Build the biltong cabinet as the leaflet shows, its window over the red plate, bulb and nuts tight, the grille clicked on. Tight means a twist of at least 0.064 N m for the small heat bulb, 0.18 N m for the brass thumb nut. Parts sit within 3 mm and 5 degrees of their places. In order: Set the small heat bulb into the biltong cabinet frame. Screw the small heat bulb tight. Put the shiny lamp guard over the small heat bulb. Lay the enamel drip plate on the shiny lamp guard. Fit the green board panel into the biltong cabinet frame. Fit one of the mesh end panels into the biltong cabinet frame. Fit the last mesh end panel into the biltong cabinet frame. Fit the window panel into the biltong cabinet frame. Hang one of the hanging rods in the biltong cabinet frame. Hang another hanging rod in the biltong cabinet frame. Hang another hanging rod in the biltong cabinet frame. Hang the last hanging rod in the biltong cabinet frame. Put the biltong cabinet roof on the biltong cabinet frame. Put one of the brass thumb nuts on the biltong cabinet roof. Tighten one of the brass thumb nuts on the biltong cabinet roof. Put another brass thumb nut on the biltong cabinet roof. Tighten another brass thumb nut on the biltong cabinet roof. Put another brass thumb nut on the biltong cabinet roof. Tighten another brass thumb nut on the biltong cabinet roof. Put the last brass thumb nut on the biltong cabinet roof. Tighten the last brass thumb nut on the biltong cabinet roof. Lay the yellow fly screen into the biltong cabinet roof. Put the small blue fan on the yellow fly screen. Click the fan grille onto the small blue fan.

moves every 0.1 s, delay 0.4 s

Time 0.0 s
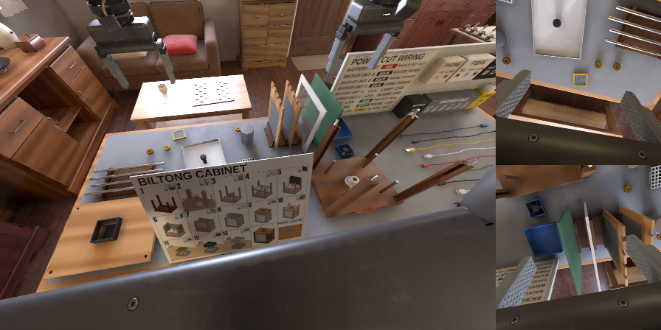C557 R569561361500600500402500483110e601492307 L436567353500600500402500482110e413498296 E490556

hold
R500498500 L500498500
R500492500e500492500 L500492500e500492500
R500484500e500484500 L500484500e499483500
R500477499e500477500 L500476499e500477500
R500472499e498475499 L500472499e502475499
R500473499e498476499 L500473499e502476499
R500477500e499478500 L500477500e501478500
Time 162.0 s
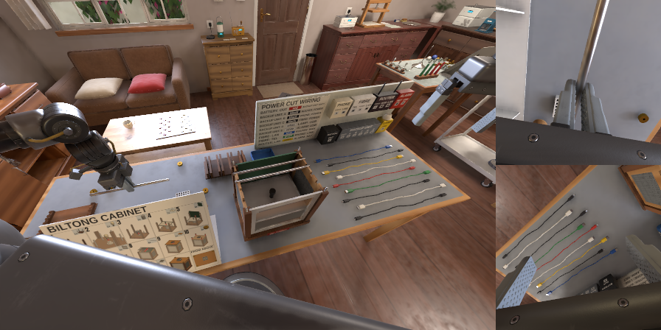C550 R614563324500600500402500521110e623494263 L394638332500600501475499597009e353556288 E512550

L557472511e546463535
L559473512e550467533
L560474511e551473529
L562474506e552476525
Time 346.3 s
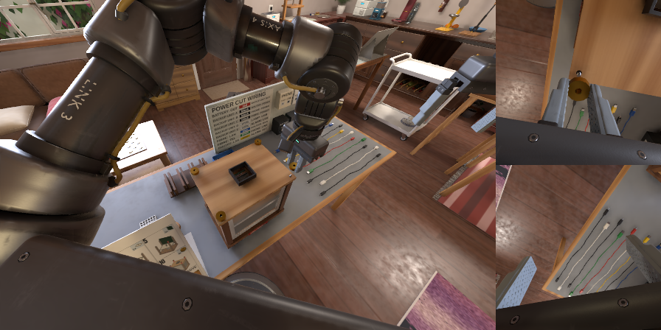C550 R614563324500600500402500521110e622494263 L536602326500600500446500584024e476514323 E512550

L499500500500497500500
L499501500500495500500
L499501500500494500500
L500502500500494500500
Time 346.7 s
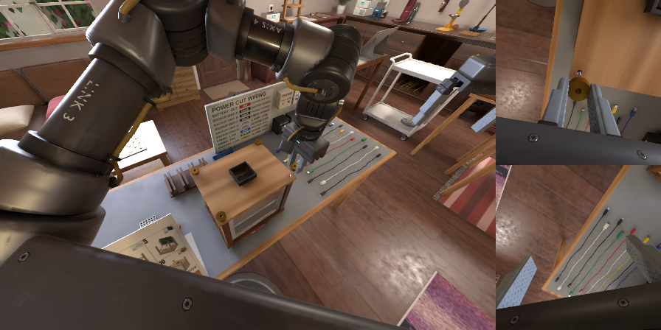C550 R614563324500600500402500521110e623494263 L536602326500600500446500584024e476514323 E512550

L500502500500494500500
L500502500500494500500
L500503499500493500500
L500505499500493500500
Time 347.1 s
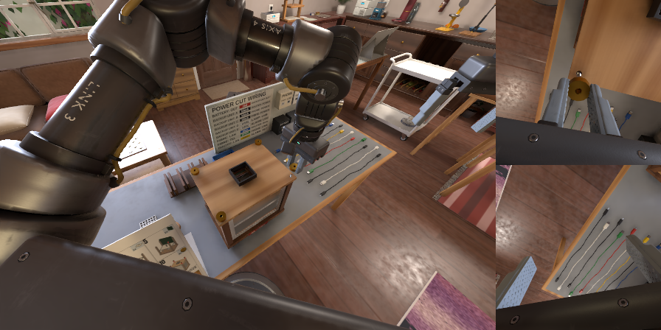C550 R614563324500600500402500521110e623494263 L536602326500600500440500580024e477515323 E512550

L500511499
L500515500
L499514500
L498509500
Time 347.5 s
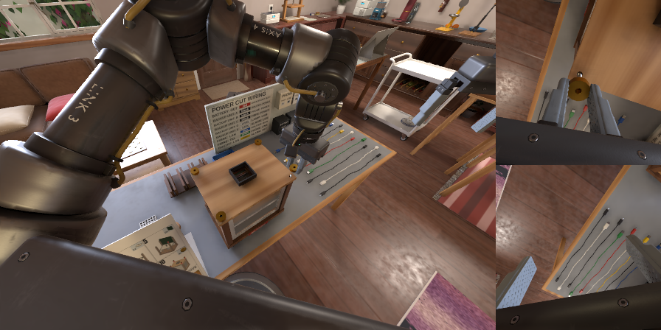C550 R614563324500600500402500521110e623494263 L536604326500600500433500574024e477516324 E512550

L499506500
L500505499
hold
hold
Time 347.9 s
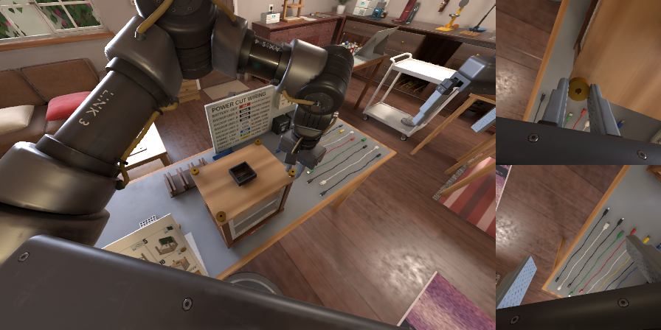C550 R614563324500600500402500521110e623494263 L536609326500600500432500573024e477520325 E512550

L500503499499500501500
hold
hold
L500500498500523500500e501492496
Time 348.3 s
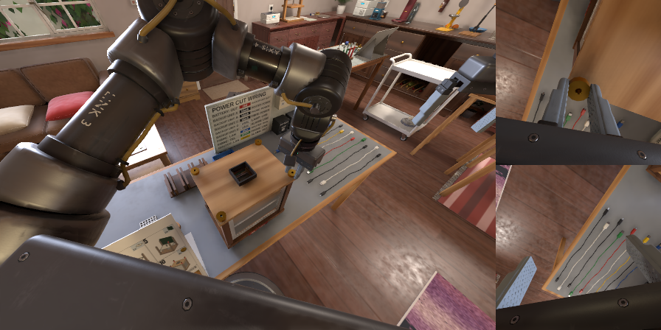C550 R614563324500600500402500521110e623494263 L536610326500600501431500573024e477521326 E512550

L500500497500547500500
L500500497499557500500
L500500497499558500500e503487492
L500500497500558500500
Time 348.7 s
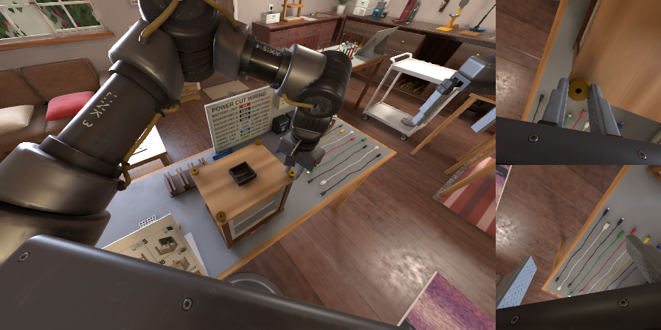C550 R614563324500600500402500521110e623494263 L536611326500600500433500575024e478521325 E512550

L499499497500559500500
L499499497499559500500e504486490
L499499497500558500500
L499499497500558500500
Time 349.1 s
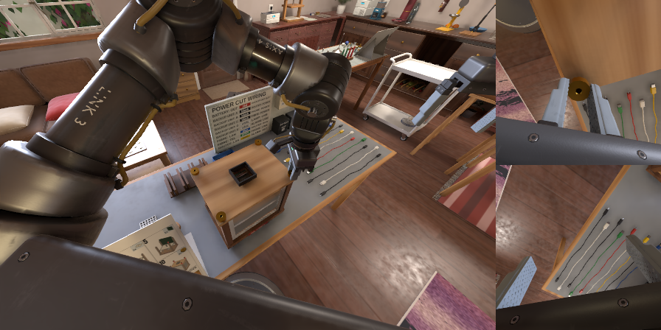C550 R614563324500600500402500521110e623494263 L536611326500600500508500600024e479516322 E512550

L499499497500559501500
L498499497500559500500e502494494
L498499497499558500500e499500500
L498499497499559500500e499501501
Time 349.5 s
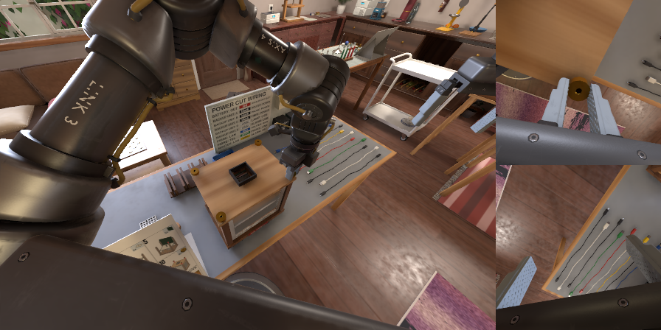C550 R614563324500600500402500521110e623494263 L536611325500600500579500561024e480511318 E512550

L498499497499558500500e500500501
L498499498500558500500e500501501
L498499498500559500500
L499499498499559501500e501500499
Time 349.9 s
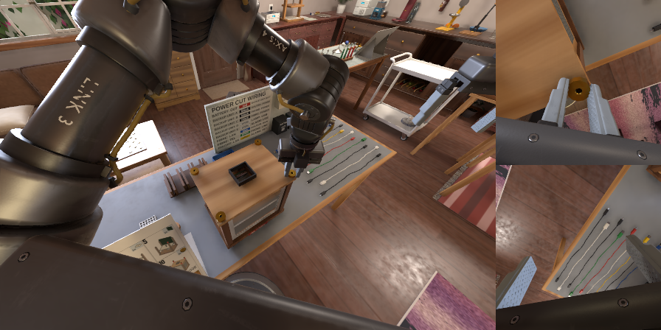C550 R614563324500600500402500521110e622494263 L536611325500600500598500482024e480508316 E512550

L499499498500558501500e500501501
L499499498500558500500e499502502
L499499499499558500500e499501501
L499499499499558500500e500499499
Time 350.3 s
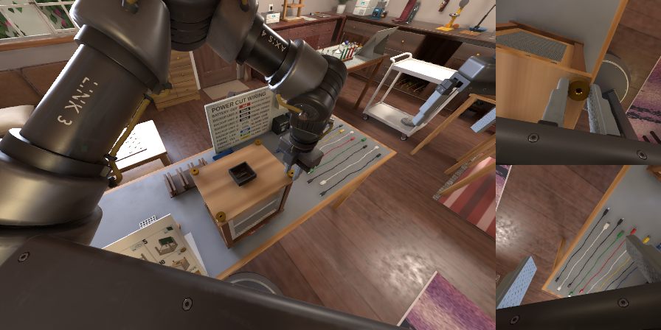C550 R614563324500600500402500521110e623494263 L536611325500600500551500414024e480508316 E512550

L499499499500559500500e500500500
L499499499500558500500e500500500
L499499499499559500500e500501501
L499499499500558500500
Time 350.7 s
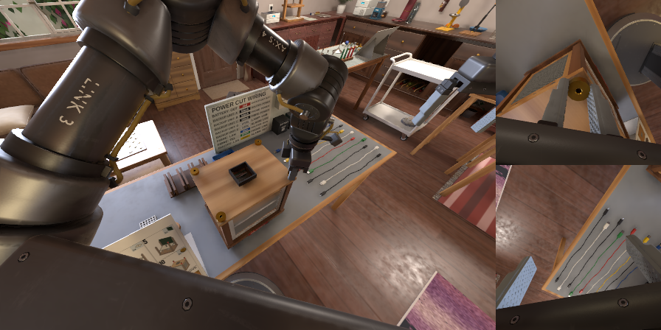C550 R614563324500600500402500521110e623494263 L536611326500600500471500404024e480509317 E512550

L499500499500551500514
L499500498500513501511
L499500498500470500500
L500499500500446500500
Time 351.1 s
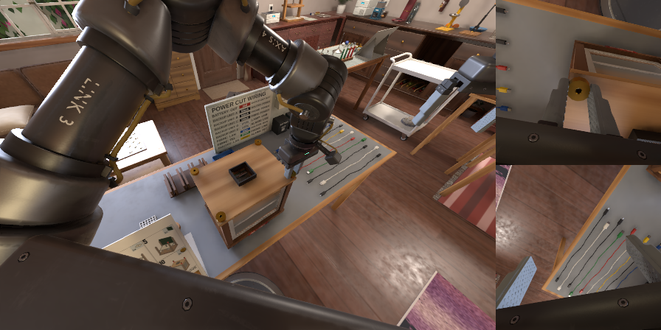C550 R614563324500600500402500521110e622494263 L536611326500600500410500457024e480509317 E512550

L499500501500442500500
L499500500500443500500
L499499499500442500500
L500499499500442500500
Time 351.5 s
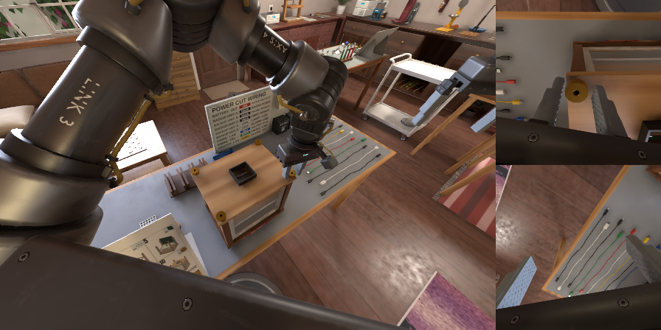C550 R614563324500600500402500521110e623494263 L536611326500600500410500457035e481508317 E512550

L500499499500442500500
L500500499500442500500
L500500499500442500500
L500500499500443501500e500510505
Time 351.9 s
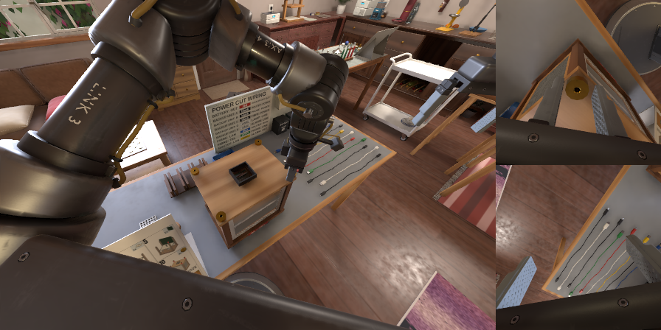C550 R614563324500600500402500521110e623494263 L536611326500600500472500404035e478514321 E512550

L500500499500442501500
L501500499501443501500e501505501
L501500500501443500500e501502500
L500500500501443500500e500498499
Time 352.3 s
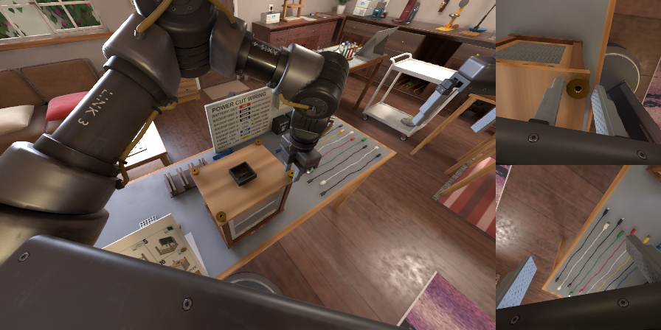C550 R614563324500600500402500521110e623494263 L536611325500600499553499415035e477519325 E512550

L500500499500442500500e500500500
L500500499500442500500e501499499
L500500500500442500500e500500500
L501500501500443500500e501499499
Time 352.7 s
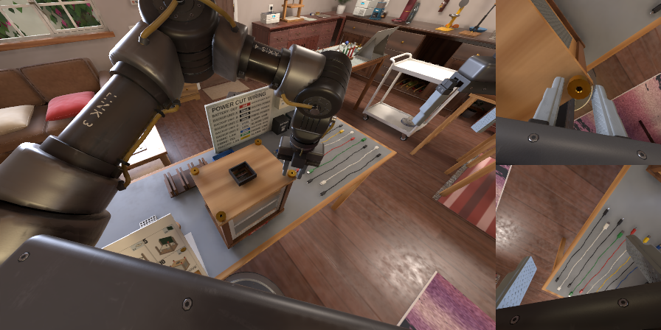C550 R614563324500600500402500521110e623494263 L536610325500600500598500482035e477522326 E512550

L501500501500443500500e501501500
L501500500500442500500e501500500
L500500500500446500500e500500500
L499500500500465500500
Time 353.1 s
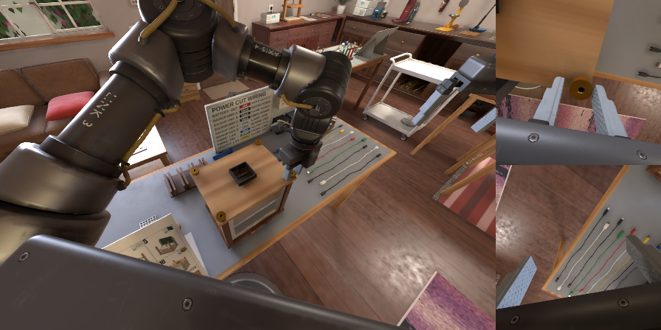C550 R614563324500600500402500521110e623494263 L536611325500600500579500561035e477522326 E512550

L499499500500486500500
hold
L500500500
L500500500500504500478
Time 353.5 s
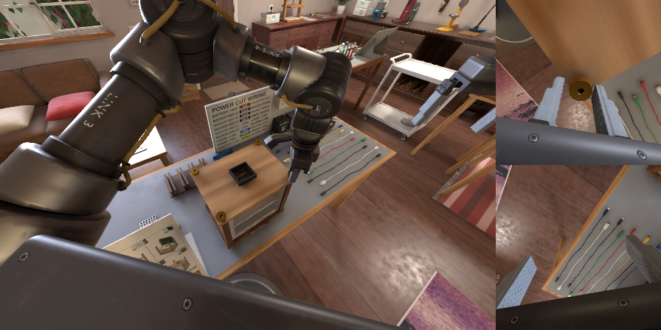C550 R614563324500600500402500521110e623494263 L536611325500600500513500599035e478522326 E512550

L500500500500524500500
L500500499500545500500
L500501497499556500500e503486492
L500501497499558500500
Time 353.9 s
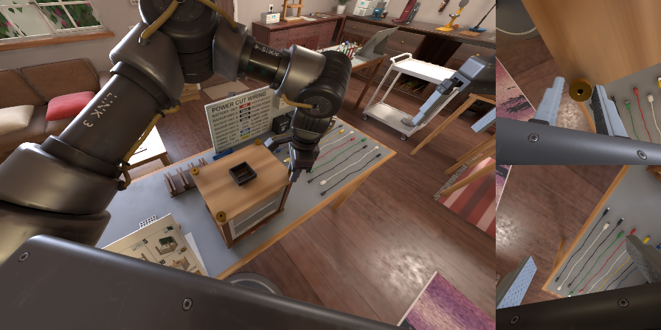C550 R614563324500600500402500521110e623494263 L536611325500600500508500600035e477522326 E512550

L499500497500558500500
L499500497500559500500
L499500496499558500500
L499500496499558500500e505486489
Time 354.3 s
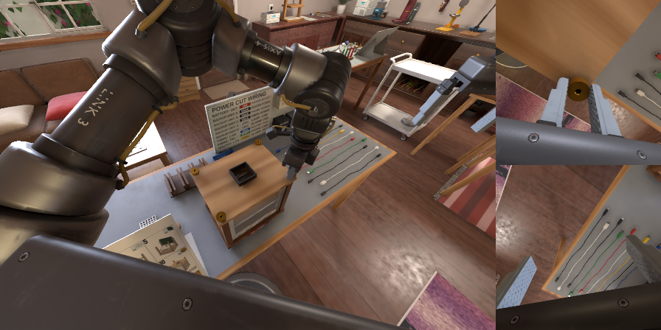C550 R614563324500600500402500521110e623494263 L536611326500600500565500576026e478519324 E512550

L498500497500558500500
L498500497500559500500
L498501497500558501500e503493494
L498501497499559501500
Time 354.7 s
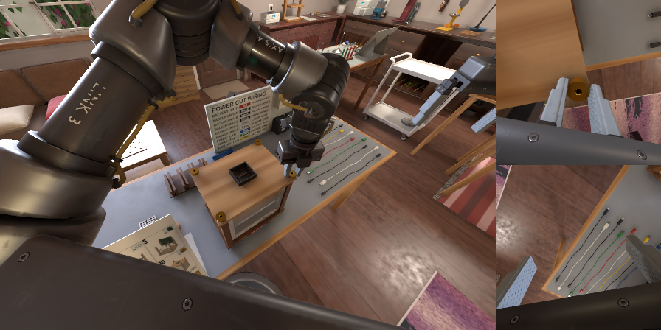C550 R614563324500600500402500521110e623494263 L536611326500600500600500503026e479514321 E512550

L498501498499559501500e501500499
L498501498500558501500e500502501
L498501499499559501500e499502502
L498500499499558501500e500501501
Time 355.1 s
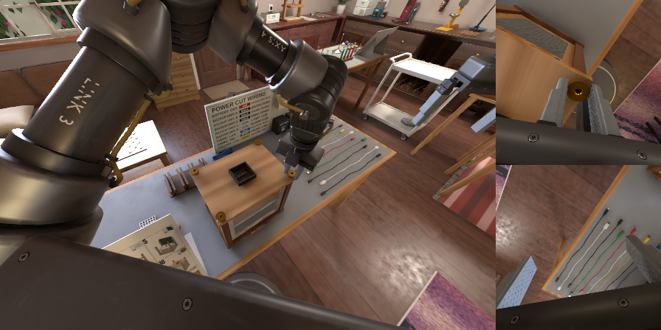C550 R614563324500600500402500521110e622494263 L536611326500600500569500427026e480509317 E512550

L498500499500558500500
L498500499500558500500e500501500
L499500499500559501500e501501500
L499500499500558501500e501502501
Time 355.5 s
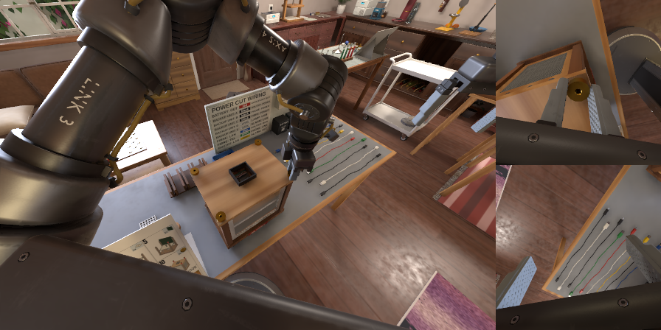C550 R614563324500600500402500521110e622494263 L536611326500600500492500400026e480509317 E512550

L499500500500558500500
L499501500499550500514
L499501500500511501509
L498501500500469501500
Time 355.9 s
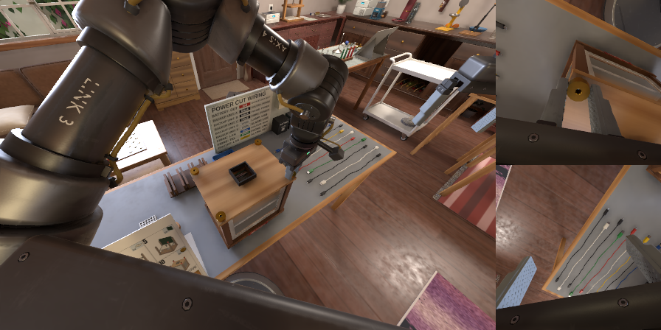C550 R614563324500600500402500521110e622494263 L536611326500600500420500440026e481509316 E512550

L499500500500447500500
L499500500500442500500
L499500499500442500500
L499500499500441500500
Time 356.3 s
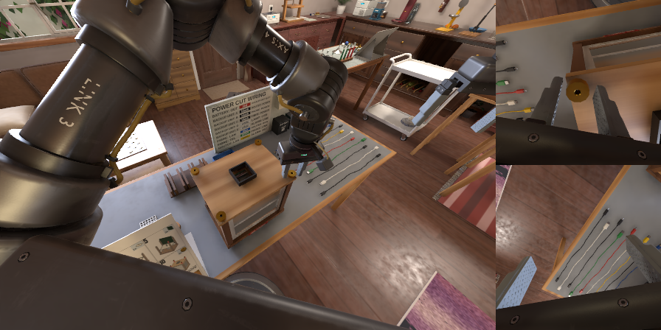C550 R614563324500600500402500521110e623494263 L536611326499600500403499476040e482508316 E512550

L500500499501443500500e497510507
L500500499501443500500
L500499499500443500500
L500499499500443500500
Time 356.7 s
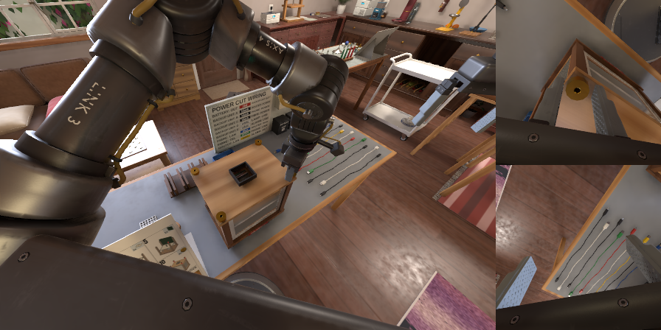C550 R614563324500600500402500521110e623494263 L536611326500600499453499412035e479513320 E512550

L500500499500442500500
L501501499500442500500
L501500499500442501500e501505502
L500500499500443501500e502499499
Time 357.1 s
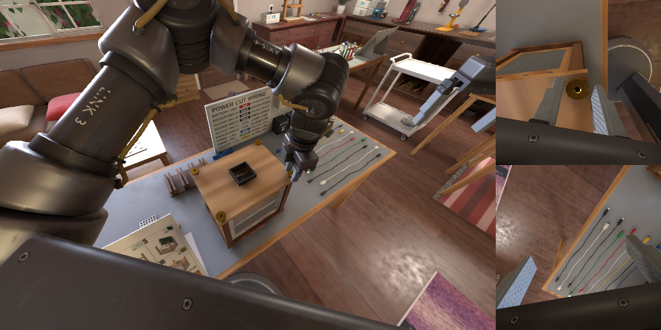C550 R614563324500600500402500521110e623494263 L536611325500600500534500406035e477517324 E512550

L501499500500442500500e501497498
L500500500500443500500e502500499
L500500500500442500500
L500500500500442500500e500502501
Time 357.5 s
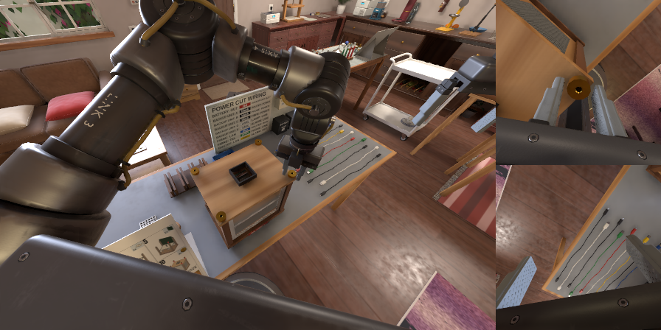C550 R614563324500600500402500521110e623494263 L536611325500600499593500462035e477522326 E512550

L501501501500442500500e502500499
L501500500500442501500e502498498
L500500500500442501500e501501500
L500500500501443500500e499499500
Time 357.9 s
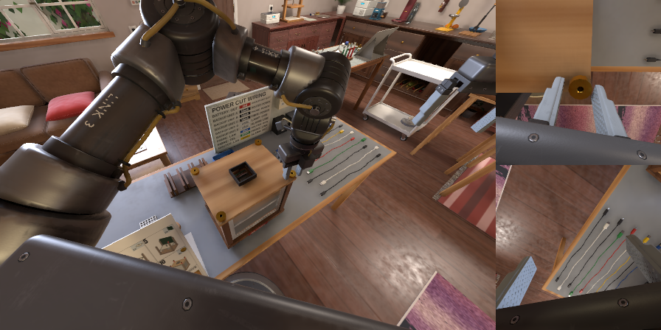C550 R614563324500600500402500521110e623494263 L536611325500600500590500543035e477523326 E512550

L500500501501442500500e500500500
L499500501500442500500e500500500
L499500501500442500500e499503502
L499500500500446500500
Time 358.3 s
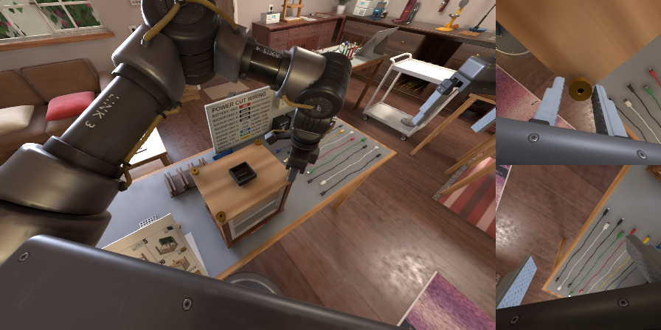C550 R614563324500600500402500521110e623494263 L536611325500600500528500596035e478523326 E512550

L500500500500465500500
L500500500
hold
hold
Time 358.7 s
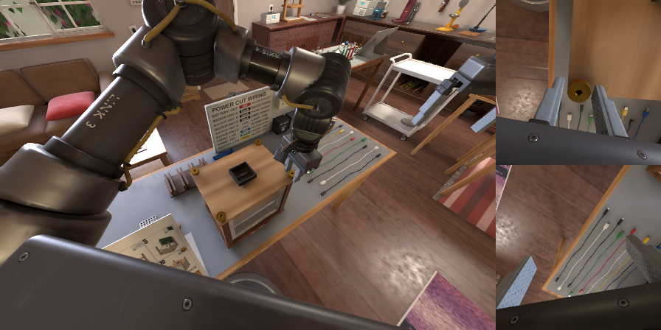C550 R614563324500600500402500521110e623494263 L536611326500600500448499585035e478523326 E512550

L500500499500523500478
L500500500500547500500e501488494
L500499500500557500500
L500499499499557500500
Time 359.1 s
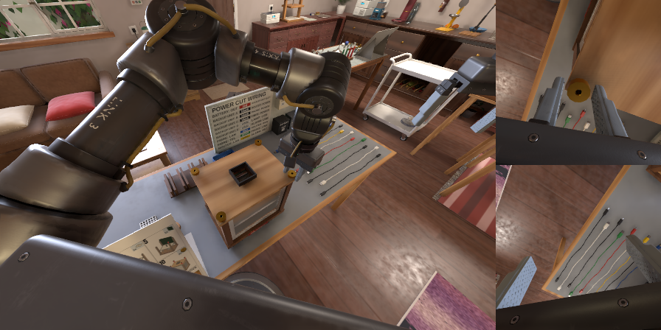C550 R614563324500600500402500521110e623494263 L536611326499600500431500573035e477525327 E512550

L500499498499558500500e502486493
L500499498500558500500
L500499498500558500500
L499499497500558500500e503486491
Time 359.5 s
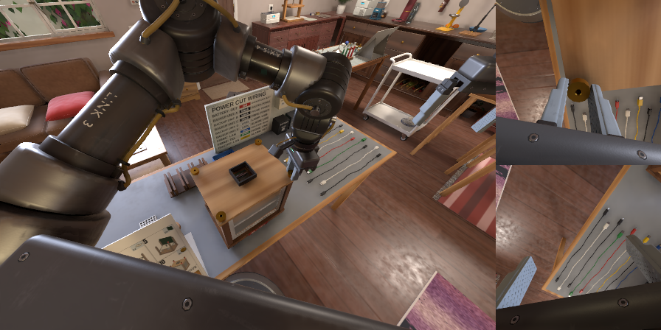C550 R614563324500600500402500521110e623494263 L536611326500600500488500599025e478521325 E512550

L499499497500558500500
L499499497499558500500
L498499497499558500500e503487490
L498499498500557500500
